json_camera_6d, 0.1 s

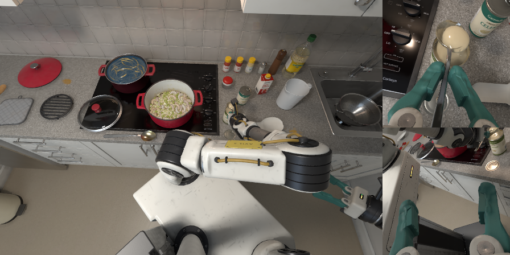R 376 163 493, -71 -41 57, 70 -41 58, 72. L 201 -63 827, 2 -35 94, 100 2 -1, 5. Camera 1765, 0 -46 -89
{"right": {"position": [0.376, 0.163, 0.493], "rotation": [0.000, -0.814, -0.580, 0.704, -0.412, 0.579], "gripper": 0.072}, "left": {"position": [0.201, -0.063, 0.827], "rotation": [0.019, -0.936, -0.352, 1.000, 0.025, -0.011], "gripper": 0.005}}

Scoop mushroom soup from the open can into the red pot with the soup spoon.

{"right": {"position": [0.376, 0.163, 0.493], "rotation": [-0.001, -0.815, -0.580, 0.704, -0.412, 0.578], "gripper": 0.072}, "left": {"position": [0.155, -0.091, 0.821], "rotation": [-0.058, -0.917, -0.394, 0.995, -0.087, 0.057], "gripper": 0.000}}
